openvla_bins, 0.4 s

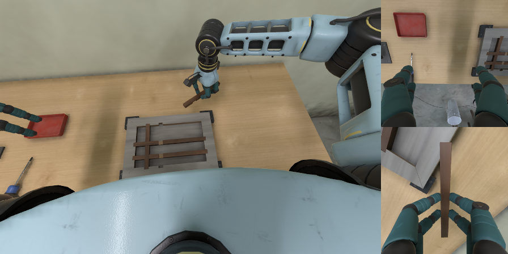R 55 -141 569, 1 39 92, -63 -71 31, 10, tips 19 -12 130, 19 14 131, -19 14 131, -19 -13 131. L -438 2 329, 0 41 91, 100 -9 4, 112, tips 19 66 131, 19 -66 131, -19 -66 131, -19 66 131. Base. Head -6 66. Camera 560, 0 -41 -91

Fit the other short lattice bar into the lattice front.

84 169 114 130 105 79 0 128 128 128 128 128 128 128 128 128 128 128 128 128 128 128 128 128 128 255 128 128 128 128 128 128 128 128 128 128 128 128 128 128 128 128 128
